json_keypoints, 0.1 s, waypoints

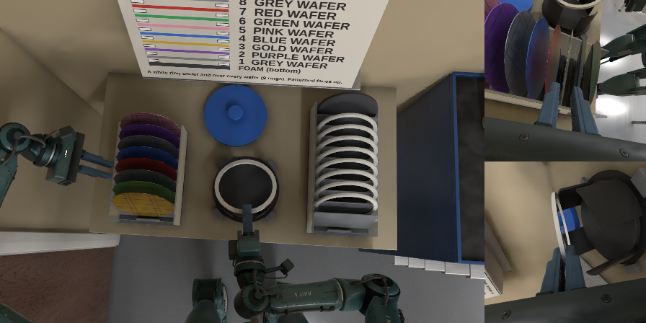R 370 23 958, 92 9 -39, -39 -5 -92, 4. L 443 351 994, -13 -71 -69, -98 0 18, 16. Base. Camera 309 29 1957, 17 1 -98, 6 -100 0
{"right": {"points": [259.7, 12.4, 1005.2, 374.2, 23.8, 969.2, 364.9, 22.6, 947.1]}, "left": {"points": [458.4, 436.0, 1077.4, 424.8, 350.9, 997.7, 460.5, 350.8, 991.0]}, "base": [0.0, 0.0, 0.000]}

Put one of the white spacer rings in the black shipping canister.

{"right": {"points": [258.5, 11.5, 979.9, 373.9, 22.8, 947.5, 367.0, 21.9, 928.7]}, "left": {"points": [465.8, 428.3, 1066.4, 426.8, 343.0, 989.3, 462.1, 342.8, 980.3]}, "base": [0.2, 0.0, 0.000]}
